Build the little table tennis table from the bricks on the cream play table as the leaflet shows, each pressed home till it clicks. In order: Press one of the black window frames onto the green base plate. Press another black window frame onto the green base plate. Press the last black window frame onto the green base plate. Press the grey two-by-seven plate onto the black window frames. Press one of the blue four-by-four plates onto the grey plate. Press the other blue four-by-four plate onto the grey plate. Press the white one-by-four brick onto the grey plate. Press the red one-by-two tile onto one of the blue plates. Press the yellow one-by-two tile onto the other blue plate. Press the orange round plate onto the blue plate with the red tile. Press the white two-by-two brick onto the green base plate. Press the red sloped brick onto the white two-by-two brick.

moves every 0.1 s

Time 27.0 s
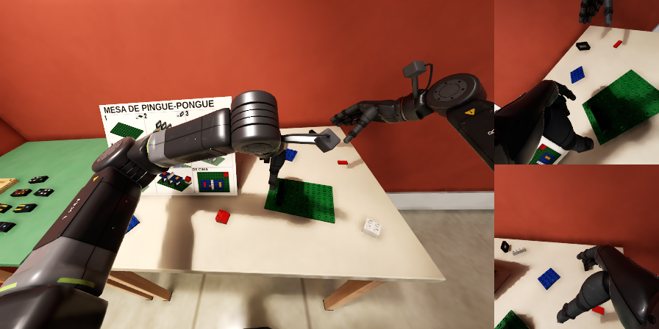C543 R567573362430571507509500600096t515488623i521606624m504606625r487607622l472604602e601562259 L512579325501600499467499405055t515501624i515405626m506456574r490459566l479460559e430555315 E520528

hold
hold
hold
E496512
E489538
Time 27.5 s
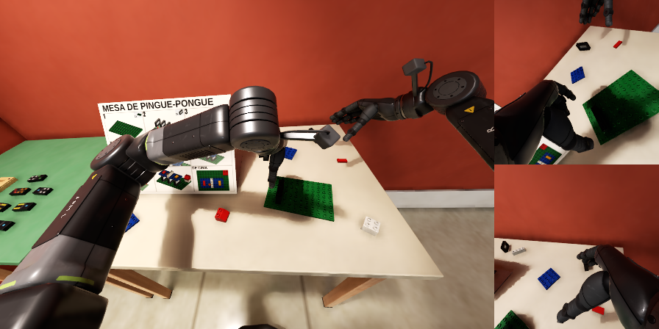C544 R566573363430571506509500600096t515488623i521606624m504606625r487607622l472604602e601562260 L512578325501600499468499405055t515501624i515405626m506456574r490459566l479460559e430554315 E520529

E479571
E471598
E468608
E472597
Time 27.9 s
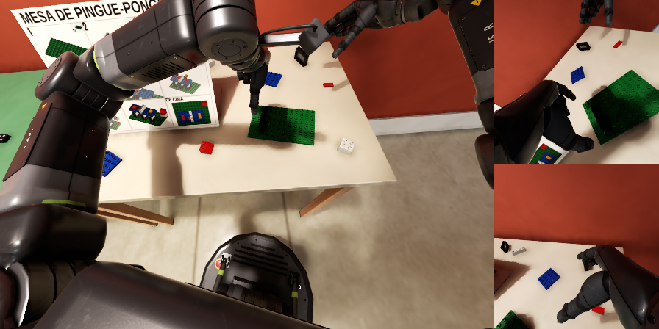C567 R551565375430571499498500600096t515488623i521606624m504606625r487607622l472604602e597554277 L501570332501600499479499402055t515501624i515405626m506456574r490459566l479460559e421546312 E513552

E480567
hold
hold
hold
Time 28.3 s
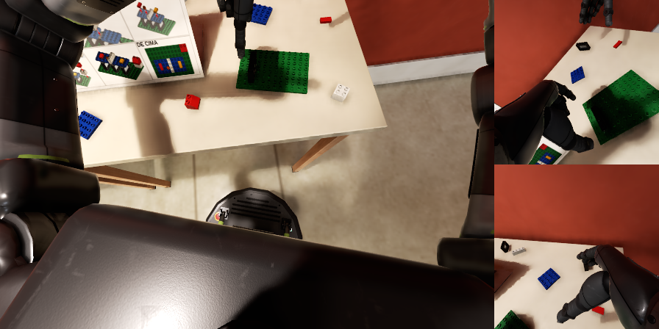C577 R544563381430571495493500600096t515488623i521606624m504606625r487607622l472604602e595552286 L496568335501600499484499401055t515501624i515405626m506456574r490459566l479460559e417544312 E510562

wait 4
R499496498 L500497499
R499491498e496493500 L499492499501500500500e501499498
R500485498e494485499 L499486498e502496496
R500480497501500500500e490478497 L499481497e502491493
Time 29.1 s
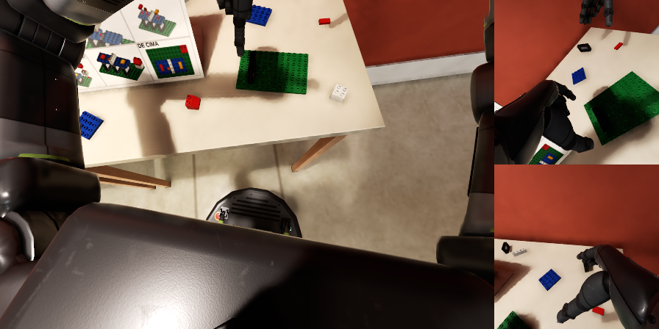C577 R544562382430571495493500600096t515488623i521606624m504606625r487607622l472604602e594551286 L496567336501600500484500401055t515501624i515405626m506456574r490459566l479460559e417545312 E510562

R500478497e488473497 L500479498e502487491
R499475498e485468497 L500475499501500500500e502483490
R499473499e483466498 L500473499e503481491
R499472499e483466498 L500472499e503480491
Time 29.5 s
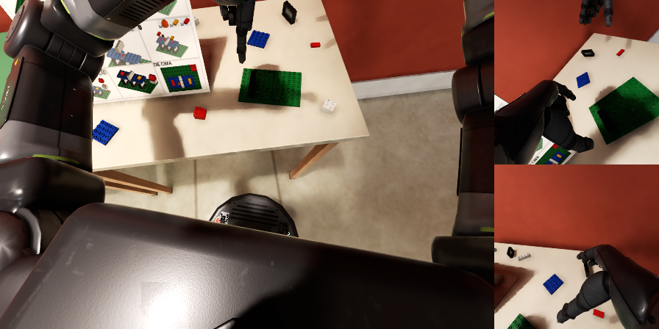C573 R545563388430571496493499600096t515488623i521606624m504606625r487607622l472604602e591550291 L497569343501600501483501401055t515501624i515405626m506456574r490459566l479460559e420549316 E510562

R500473499e483466498 L500473499e503480491
R500474498501500499500e484467497 L500476499e501480491
R499471497e486466496 L499477499e501480491
R499464495502500500500e491466495 L499477499e501481492
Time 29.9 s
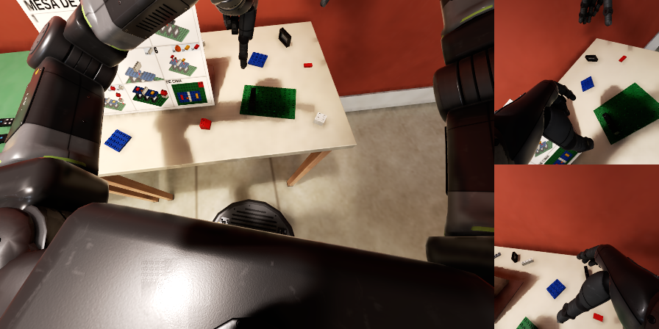C571 R546563393430572496493498600096t515488623i521606624m504606625r487607622l472604602e587547295 L499570348501600501483501401055t515501624i515405626m506456574r490459566l479460559e422551318 E510562

R499461494503500500500e494468494 L500478500e501482493
R499461493503500499500e495469494 L500479499e502482493
R499462493503500499500e495470494 L500480499e501482493
R499462493e496470494 L500479499e501482493
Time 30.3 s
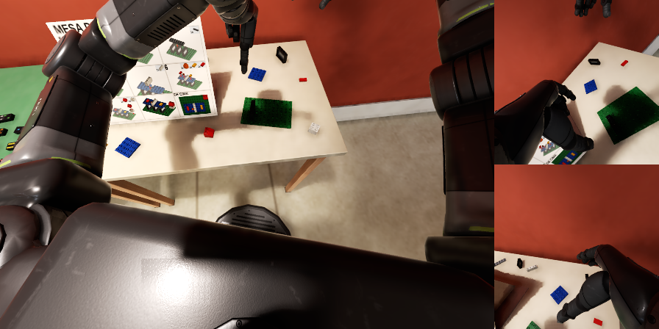C568 R547558397431572499493494600096t515488623i521606624m504606625r487607622l472604602e586545298 L499572354501600501483501401055t515501624i515405626m506456574r490459566l479460559e423555321 E510562

R499466493502500500500e496472495 L500481499e501483494
R499464493502500499500e496471495 L500480499e502482494
R499463493503500499500e496471495 L500479500e502482494
R498460493e496469495 L500476500e502480494
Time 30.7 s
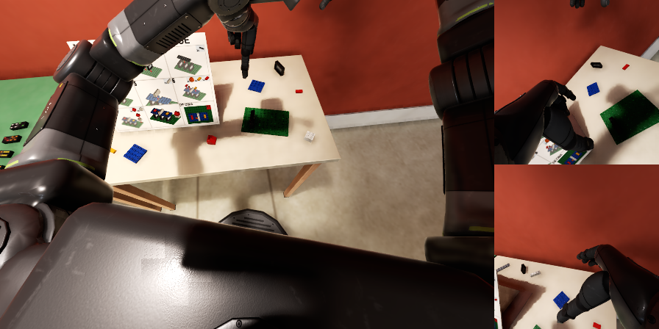C566 R548553399432573501493491599096t515488623i521606624m504606625r487607622l472604602e586543300 L500573358501600501483501401055t515501624i515405626m506456574r490459566l479460559e425556322 E510562

R498467494502500500500e496472495 L500479499e502482495
R499467494502500500500e497472496 L500479499e502482495
R499466494502500500500e497472496 L500479499e502482495
R499465494e497471496 L500477499500500500500e502480496
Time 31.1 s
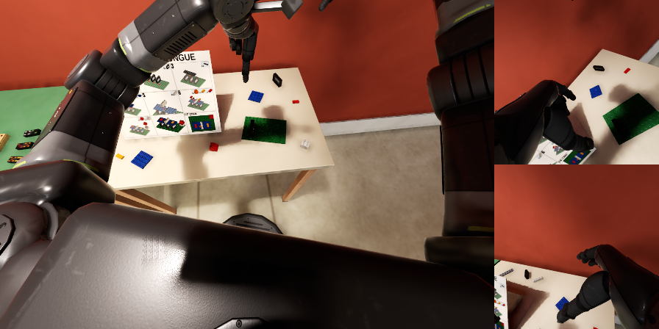C564 R548549401432573503493489599096t515488623i521606624m504606625r487607622l472604602e586540301 L501574361501600501483501401055t515501624i515405626m506456574r490459566l479460559e426557324 E510562

R499469495501500500500e496474497 L500479499e502482496
R499470495501500499500e497474497 L500479499e503483497
R499472496501500499500e497475498 L500480500e503484497
R499474496501500500500e498477498 L499481499e502485497
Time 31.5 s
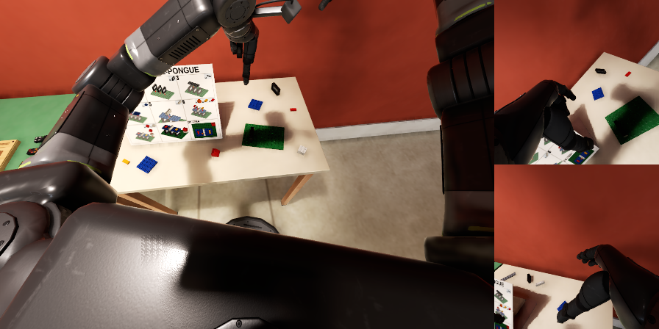C563 R548546402432573504493487599096t515488623i521606624m504606625r487607622l472604602e586538302 L502575364501600500483501401055t515501624i515405626m506456574r490459566l479460559e428559325 E510562

R500474496501500500500e498477498 L499479499e502484497
R499471496501500500500e498475498 L500477499500500500500e503482498
R500474497e498476499 L500479499e504484498
R499478497e498478499 L500481499e504486498
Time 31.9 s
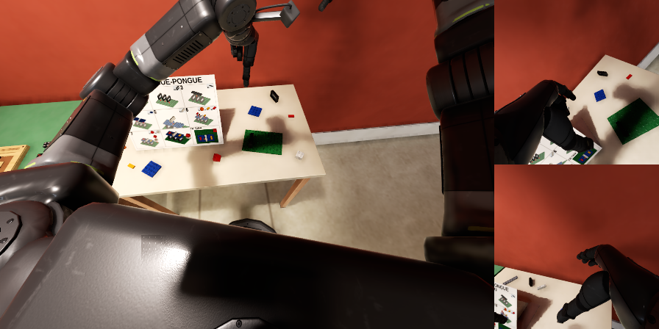C563 R548544402432573505493486599096t515488623i521606624m504606625r487607622l472604602e586538303 L502576366501600500483500401055t515501624i515405626m506456574r490459566l479460559e429561325 E510562

R499481498e499481499 L500483499e503487498
R500486498e500486500 L500488499e503492498
R500491498e499491500 L500491499e504498499
Le504502500
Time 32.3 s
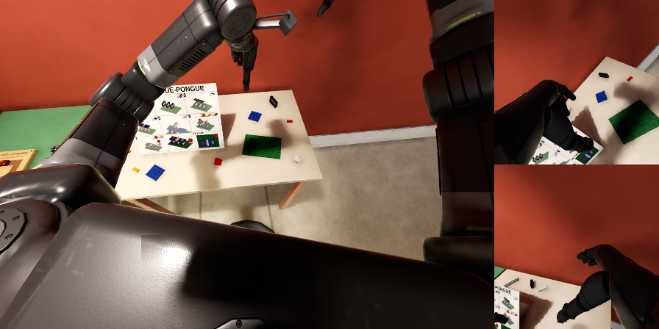C562 R548547403432573505493486599096t515488623i521606624m504606625r487607622l472604602e586541303 L502579366501600500483500401055t515501624i515405626m506456574r490459566l479460559e430567325 E510562

R499497498501500500500
hold
hold
hold
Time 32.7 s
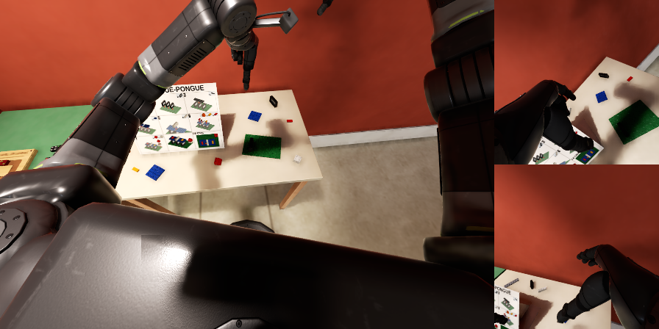C562 R548546403432573506493486599096t515488623i521606624m504606625r487607622l472604602e586540303 L502578366501600500483500401055t515501624i515405626m506456574r490459566l479460559e430567325 E510562

R500499497
R502502492499500499500
R506506486497500498500
R511510478495500498500
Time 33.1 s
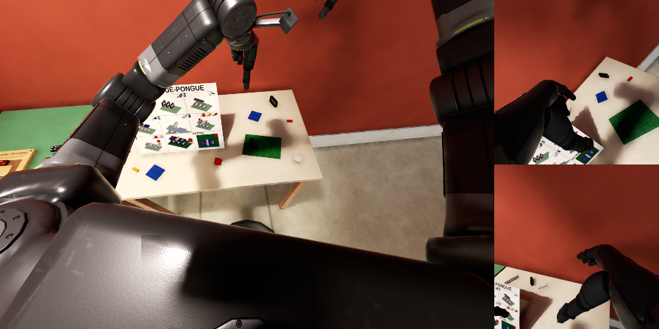C562 R549547400433574505493487599096t515488623i521606624m504606625r487607622l472604602e590542301 L502578366501600500483500401055t515501624i515405626m506456574r490459566l479460559e431567325 E510562

R513514471494501497500
R516518466493501496500
R516520463493500496500
R516520462492500496500
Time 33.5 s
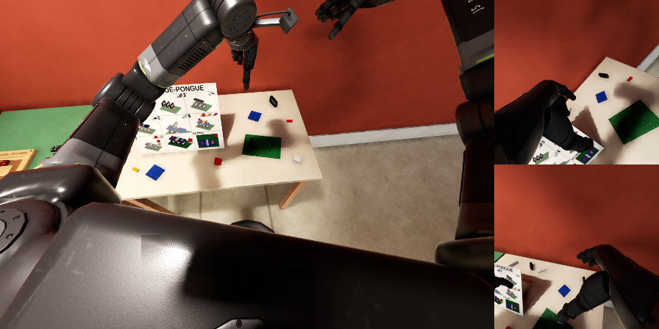C562 R556556386437578498494498600096t515488623i521606624m504606625r487607622l472604602e604548294 L502578366501600500483500401055t515501624i515405626m506456574r490459566l479460559e430567325 E510562

R516520461492500496500
R515521462492500496500
R515522463492500496500
R515521464492500496500
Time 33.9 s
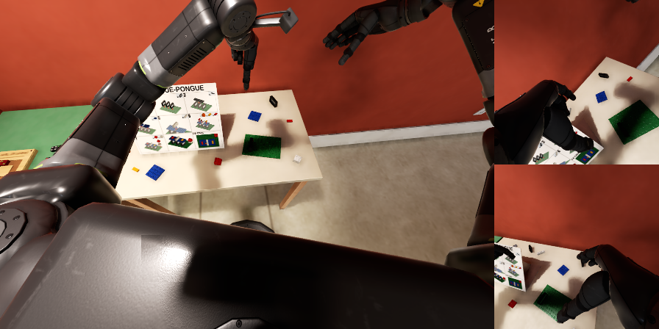C562 R563565371441580490495509599096t515488623i521606624m504606625r487607622l472604602e615552284 L502578366501600500483500401055t515501624i515405626m506456574r490459566l479460559e430567325 E510562

R517519464492501496500
R517518464491501496500
R517518463491500496500
R516518463492500495500
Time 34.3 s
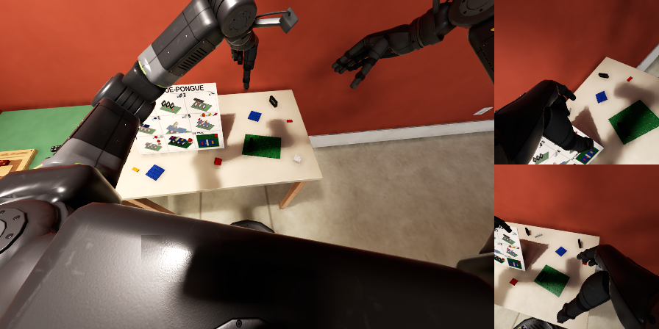C562 R570573356446582481497521598096t515488623i521606624m504606625r487607622l472604602e623554273 L502578366501600500483500401055t515501624i515405626m506456574r490459566l479460559e430567325 E510562

R517519463492500495500
R517519462492500496500
R517520462492500496500
R517520462492501496500
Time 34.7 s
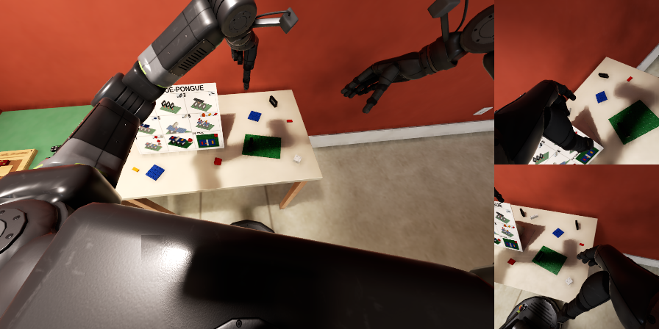C562 R577582341451583473499531595096t515488623i521606624m504606625r487607622l472604602e629556262 L502578366501600500483500401055t515501624i515405626m506456574r490459566l479460559e430567325 E510562

R517521462492501495500
R516520462492500496500 L498499499
R516519462492500496500
R516518464492500496500
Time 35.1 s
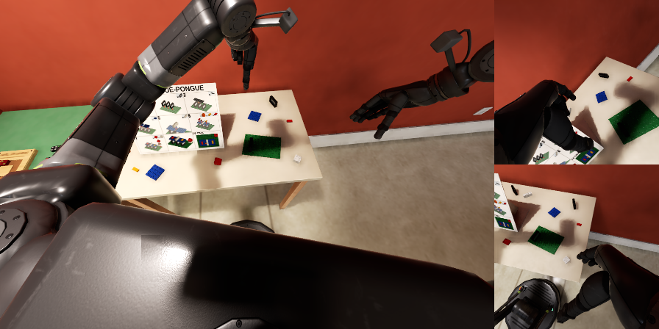C562 R585590325455582464502541591096t515488623i521606624m504606625r487607622l472604602e634556250 L502578367501600500483500401055t515501624i515405626m506456574r490459566l479460559e430567325 E510562

R516519465492501495500
R517520464491501495500
R517520463492500496500
R515518466492500496500
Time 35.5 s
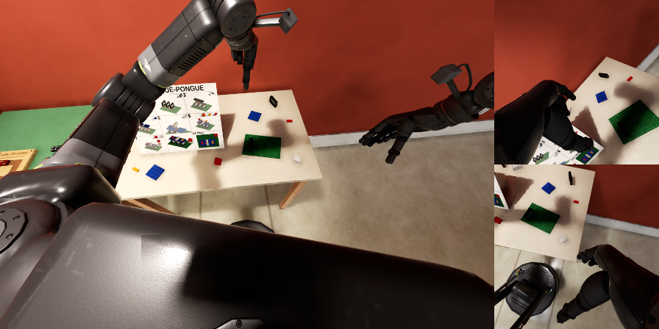C562 R592599311459580455506551586096t515488623i521606624m504606625r487607622l472604602e637555239 L502578367501600500483500401055t515501624i515405626m506456574r490459566l479460559e430567325 E510562

R513516470493500496500
R509513477495500497500
R507509483497500498500
R503505491498500499500
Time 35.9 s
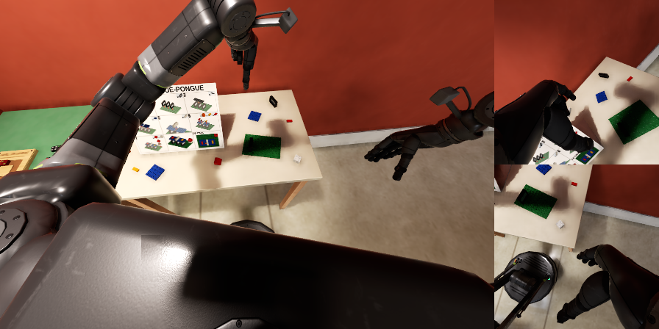C562 R596604302462578450508556582096t515488623i521606624m504606625r487607622l472604602e637553232 L502578367501600500483500401055t515501624i515405626m506456574r490459566l479460559e430567326 E510562

hold
hold
hold
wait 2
R498498499
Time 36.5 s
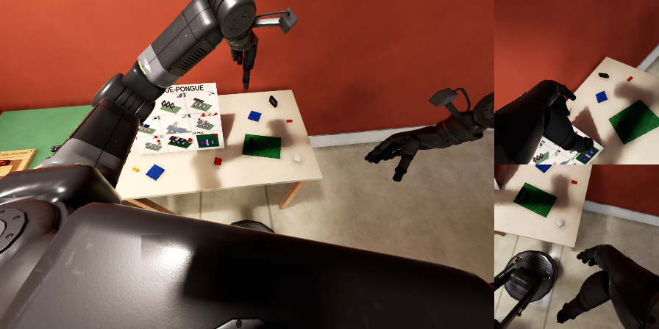C562 R596604302462578450508557582096t515488623i521606624m504606625r487607622l472604602e637553231 L502578367500600500483500401055t515501624i515405626m506456574r490459566l479460559e430567325 E510562

hold
hold
hold
B503501497
B510505488
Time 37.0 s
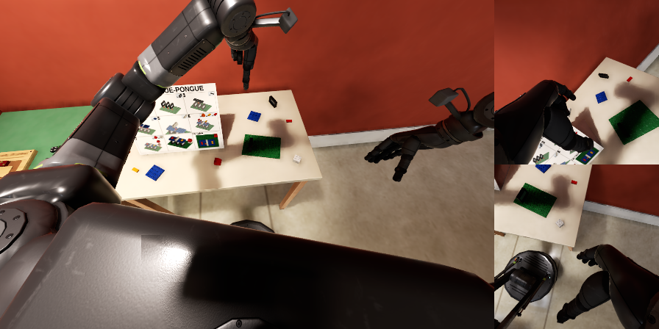C562 R596604302462578450508557582096t515488623i521606624m504606625r487607622l472604602e637553232 L502578367500600500483500401055t515501624i515405626m506456574r490459566l479460559e430567326 E510562

L499500500499500500500 B521510475
L498501503 B533514462
B543518451
B551521443
